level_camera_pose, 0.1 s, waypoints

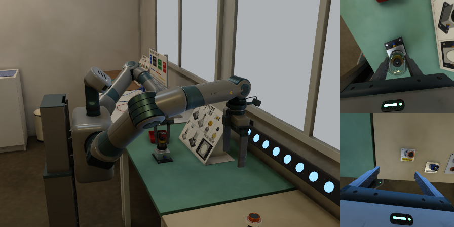R 233 552 1182, 0 100 0, 23 0 -97, 128. L -46 789 1870, 0 100 0, 99 0 12, 57. Base. Camera 890, 0 31 95, 100 0 0
R558638545500600500523500403128 L488697718500600500599500512057 B500500500

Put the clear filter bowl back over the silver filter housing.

L488699718500600500599500511047
